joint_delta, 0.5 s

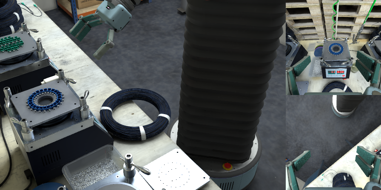R joints 70 0 45 0 -115 0, 553 -211 376, 0 0 -100, 0 100 0, 120. L joints -20 85 108 22 -59 -92, 413 585 359, 57 56 -60, 70 -72 0, 120. Torso joints 487. Camera 86 1354 852, 17 -76 -63, -98 -20 -1

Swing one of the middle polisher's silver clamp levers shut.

R503500493500504500500 L690291379512462214451
